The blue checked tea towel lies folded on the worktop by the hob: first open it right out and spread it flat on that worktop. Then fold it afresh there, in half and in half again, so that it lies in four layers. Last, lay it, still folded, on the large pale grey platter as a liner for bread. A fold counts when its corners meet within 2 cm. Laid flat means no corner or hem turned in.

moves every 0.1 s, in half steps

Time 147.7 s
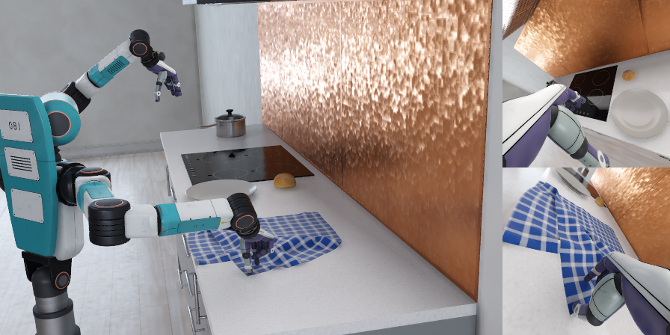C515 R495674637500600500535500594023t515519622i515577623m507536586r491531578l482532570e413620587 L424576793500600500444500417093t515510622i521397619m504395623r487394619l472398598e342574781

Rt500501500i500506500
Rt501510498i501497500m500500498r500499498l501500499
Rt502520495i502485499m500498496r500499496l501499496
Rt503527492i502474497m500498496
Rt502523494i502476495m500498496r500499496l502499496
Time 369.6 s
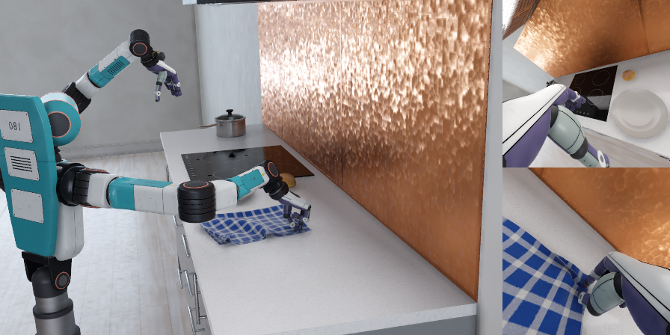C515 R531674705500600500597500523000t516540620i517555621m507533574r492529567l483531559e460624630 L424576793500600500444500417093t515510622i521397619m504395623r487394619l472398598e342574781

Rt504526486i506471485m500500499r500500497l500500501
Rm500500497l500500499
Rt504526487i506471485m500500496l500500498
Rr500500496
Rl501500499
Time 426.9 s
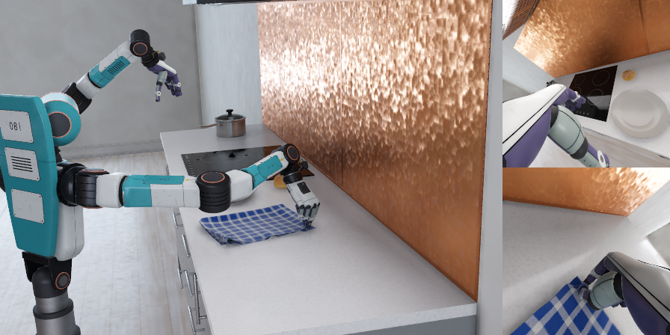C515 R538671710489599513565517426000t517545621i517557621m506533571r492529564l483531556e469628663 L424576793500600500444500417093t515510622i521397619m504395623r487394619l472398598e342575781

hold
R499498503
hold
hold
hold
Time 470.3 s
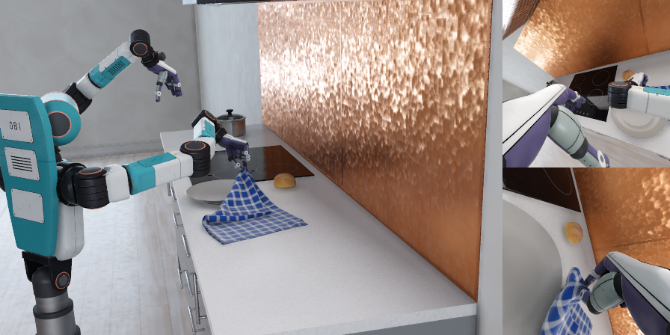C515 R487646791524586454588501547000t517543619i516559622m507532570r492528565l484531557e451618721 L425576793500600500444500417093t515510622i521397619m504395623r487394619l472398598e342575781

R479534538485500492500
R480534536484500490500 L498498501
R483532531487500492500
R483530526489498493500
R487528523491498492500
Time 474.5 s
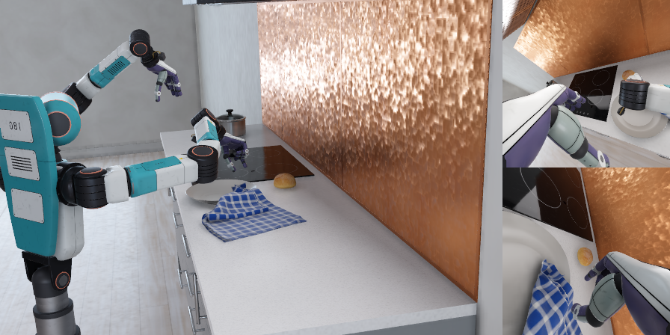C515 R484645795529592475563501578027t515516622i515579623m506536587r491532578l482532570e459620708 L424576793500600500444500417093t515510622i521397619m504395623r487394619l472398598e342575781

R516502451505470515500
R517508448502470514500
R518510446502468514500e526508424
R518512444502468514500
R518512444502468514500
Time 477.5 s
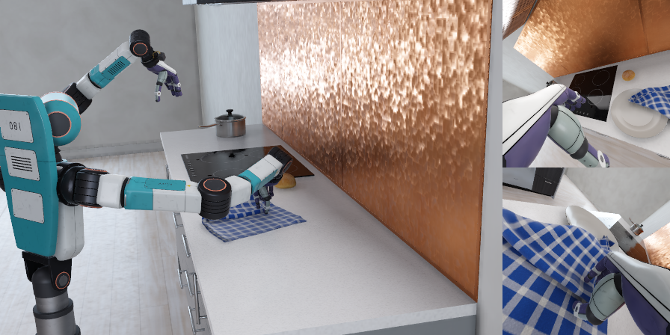C515 R503673754499600502456498590021t515520622i515575623m506536587r491531578l482532570e468635669 L424576793500600500444500417093t515510622i521397619m504395623r487394619l472398598e342575781

hold
Rt500503500
Rt500506500i500497500
hold
Rt500505500i500497500
Rt500504500i500497500
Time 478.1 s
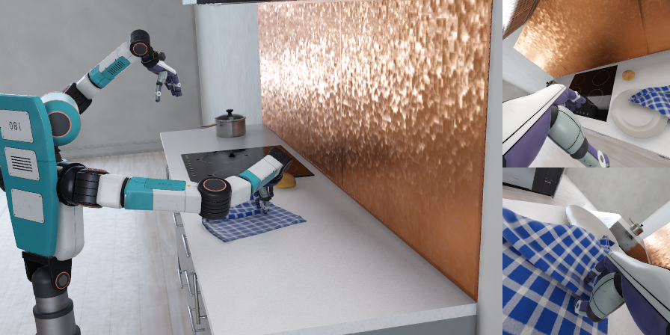C515 R503673754499600502456498590014t515526622i515572623m506536587r491531578l482532570e468635669 L424576793500600500444500417093t515510622i521397619m504395623r487394619l472398598e342575781

Rt500504500
Rt500504500i500497500
Rt500505500i500497500
Rt500505500i500497500
Rt500505500i500497500
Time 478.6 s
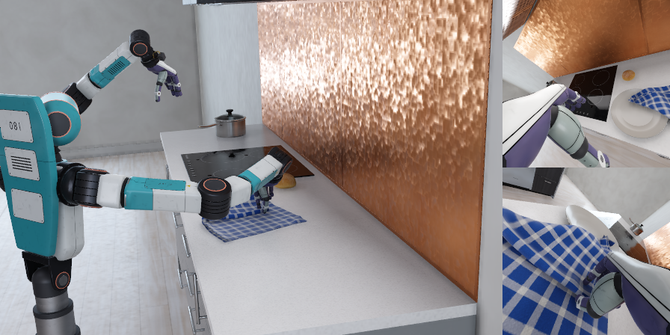C515 R503673754499600502456498590006t515531622i515568623m506536587r491531578l482532570e468635669 L424576793500600500444500417093t515510622i521397619m504395623r487394619l472398598e342575781

Rt500505500i500496500
Ri500496500
Rt500504500i501495500
Rt500504500i501495499
Rt500505500i501495499
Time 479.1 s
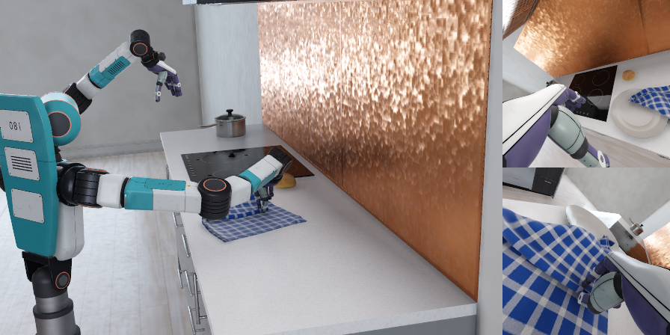C515 R503673754499600502456498590000t515538622i516561622m506536587r491531578l482532570e468635669 L424576793500600500444500417093t515510622i521397619m504395623r487394619l472398598e342575781

Rt500505499
Rt499505500i499504501
Rt499506499
Ri499501500
Rt499507498i500496499
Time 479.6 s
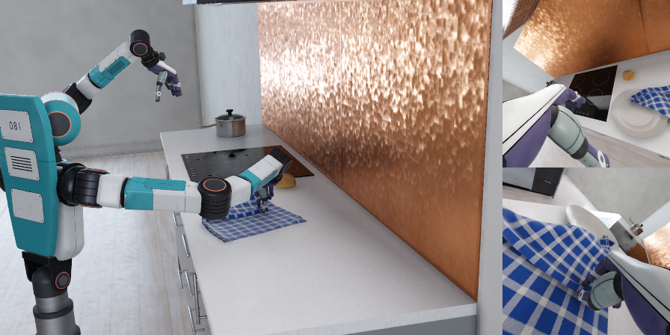C515 R503673754499600502456498590000t516541623i516562622m506537588r491531578l482532570e468635669 L424576793500600500444500417093t515510622i521397619m504395623r487394619l472398598e342575781

Rt499507499i500497500
Ri499503501
Ri499503501
Ri500498500
Ri501496499
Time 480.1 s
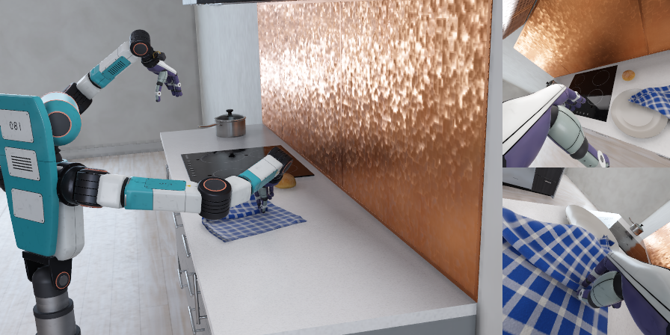C515 R503673754499600502456498590000t516541624i516561622m506538588r491531578l482532570e468635669 L425577794500600500444500417093t515510622i521397619m504395623r487394619l472398598e342575781

Ri501495499
hold
R500500500i500499500 L500500500
Ri500498500 L502498499
R499498498
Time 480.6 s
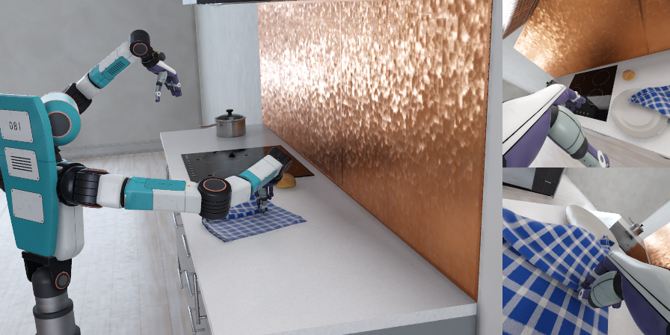C515 R503673754499600502456498590000t516541624i517557621m506538588r491531578l482532570e468635669 L424576793500600500444500417093t515510622i521397619m504395623r487394619l472398598e342575781

Rt499504498i500496499
Ri501496499
Ri501496499 L496500501
Rt499504498i501496499
hold
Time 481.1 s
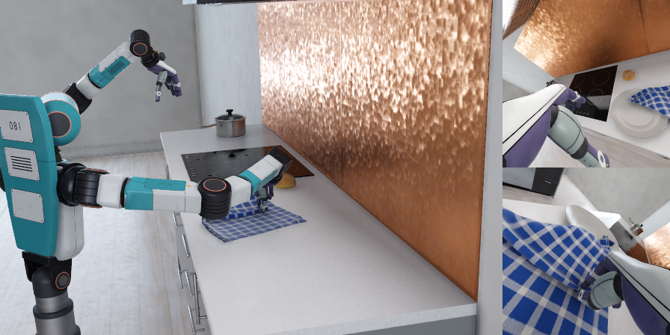C515 R503672754499600502456498590000t516540624i517555621m506537588r491531578l482532570e468635669 L424576793500600500444500417093t515510622i521397619m504395623r487394619l472398598e342575781

Ri500496499
Rt499504498i500496498
L499498498
Ri500498499
Rt499503498i498510502
Rt499503499
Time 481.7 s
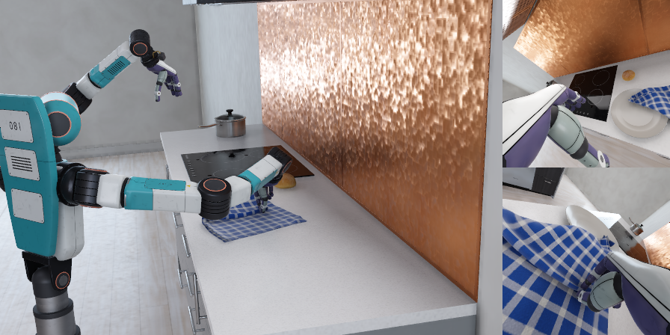C515 R503672754499600502456498590000t516540623i517556621m506537587r491531578l482532570e468635669 L424576793500600500444500417093t515510622i521397619m504395623r487394619l472398598e342575781

Rt499502499i499508502
Rt499501500
hold
Ri500497499
Ri500495499
Rt499497499i500498500
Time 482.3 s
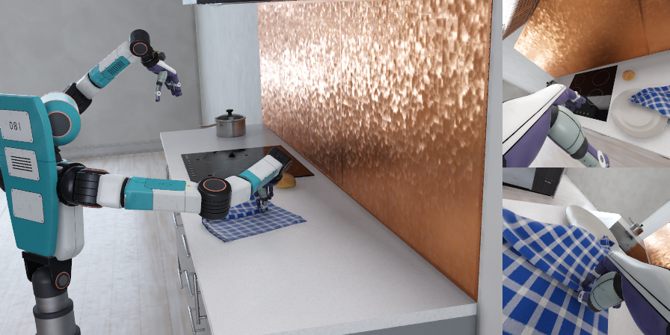C515 R503672754499600502456498590000t516540623i516562622m506537587r491531578l482532570e468635669 L424576793500600500444500417093t515510622i521397619m504395623r487394619l472398598e342575781

Rt500493499i500501500
Rt499498500i499506501
Rt500505500i500502500
Rt500506500i501497500
Rt500506500i500498500
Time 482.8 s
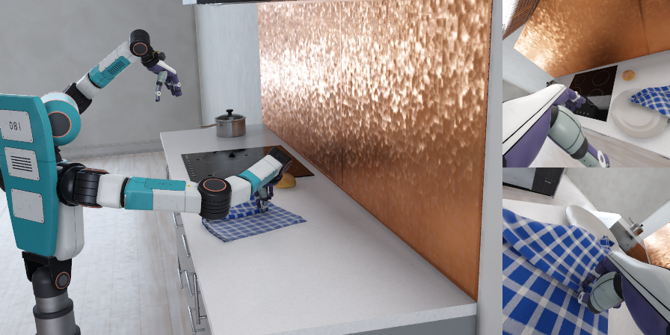C515 R503672754499600502456498590000t515539623i516563622m506537587r491531578l482532570e468635669 L424576793500600500444500417093t515510622i521397619m504395623r487394619l472398598e342575781

Rt500506499
Ri500498500
Rt500506499i501496499
Ri501495499
Rt499506499
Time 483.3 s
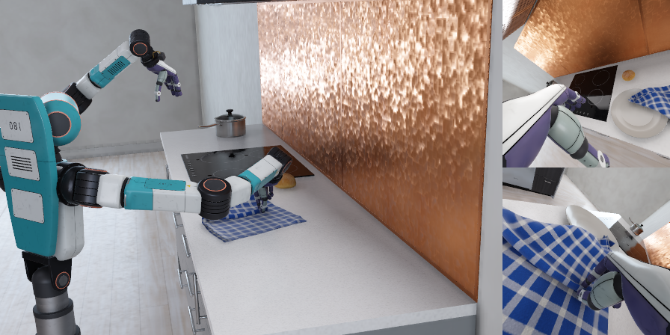C515 R503672754499600502456498590000t516541623i516559622m506537588r491531578l482532570e468635669 L424576793500600500444500417093t515510622i521397619m504395623r487394619l472398598e342575781

Rt499507499i499504501
Ri499503501
Ri500499500
Ri501496499
R499498498i501496499
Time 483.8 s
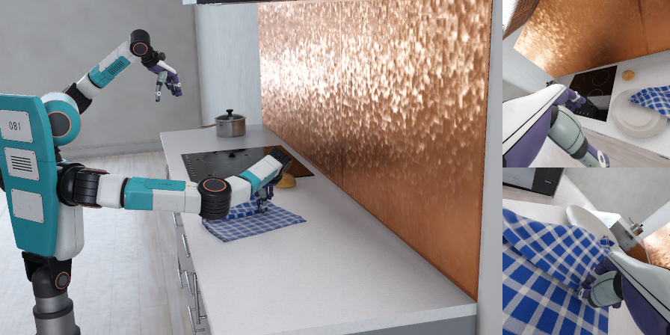C515 R503672753499600502456498590000t516542624i517558621m506538588r491531578l482532570e468635669 L424576793500600500444500417093t515510622i521397619m504395623r487394619l472398598e342575781

Ri500497500
Ri499500500
Ri499504501 L498500501
Ri500501500
Ri501496499
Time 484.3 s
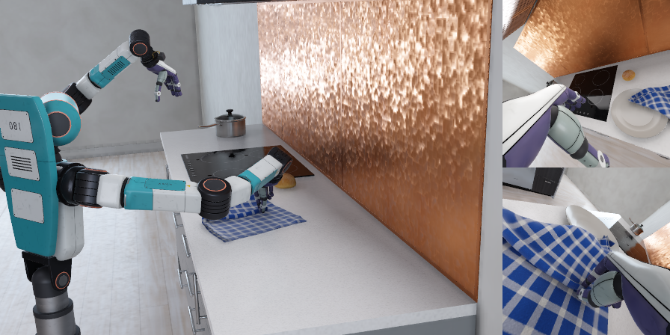C515 R503672754499600502456498590000t516542624i516559622m506538588r491531578l482532570e468635669 L424576793500600500444500417093t515510622i521397619m504395623r487394619l472398598e342575781

Ri501497500
Ri500499500
Ri500498500
Ri500496499
Ri501495499
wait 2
Ri501496499
hold
R501498496i500495499
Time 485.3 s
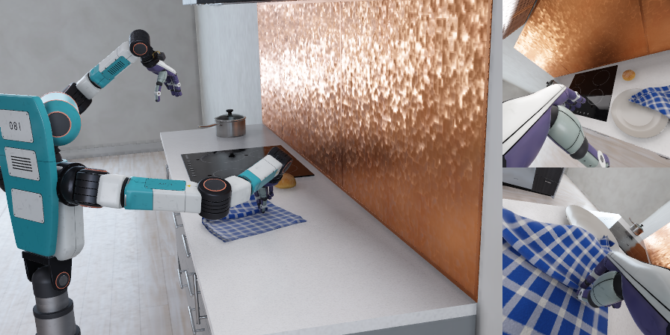C515 R503673754499600502456498590000t516541625i518556621m506538588r491531578l482532570e468635670 L424576794500600500445500417093t515510622i521397619m504395623r487394619l472398598e342575781

Rt499506498
R499498496t499509496i500497499
Rt500514494i501493498m500498497r500499497l501500499
Rt500518492i502489496m500498496r500499496l501499496
Rt500518493m500498496r500499496l502499496
